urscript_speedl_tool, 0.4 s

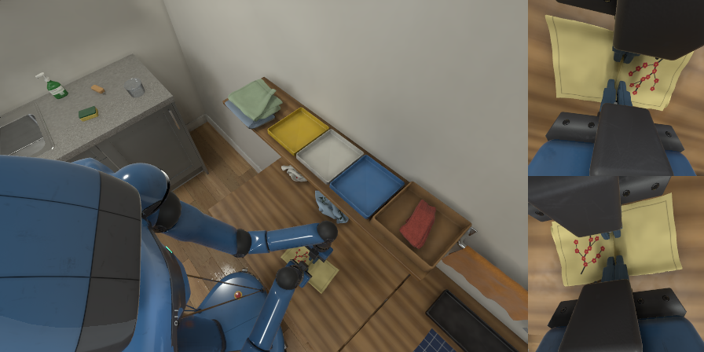R 67 1119 249, 31 90 32, 72 0 -69, 4. L 112 1121 294, -16 97 -16, -72 0 69, 8. Base. Camera 1138, -7 84 54, 100 9 0

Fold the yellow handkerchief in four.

speedl(in_tool([0.016, 0.009, -0.062, -0.20, 0.01, -0.21]), a=5) # right
rq_move(255) # right
speedl(in_tool([0.027, 0.001, -0.059, 0.30, -0.02, -0.06]), a=5) # left
rq_move(252) # left
set_base([0.000, 0.000, 0.000])
